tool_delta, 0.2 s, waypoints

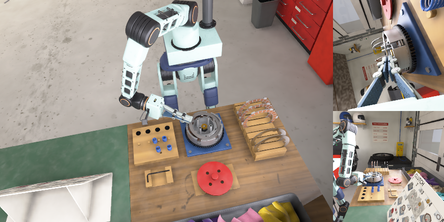R -15 810 600, 91 21 -36, -19 98 8, 1. Base. Camera 903, -10 77 62, 99 13 0

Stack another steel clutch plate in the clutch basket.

R499500500500500500514 B500500500
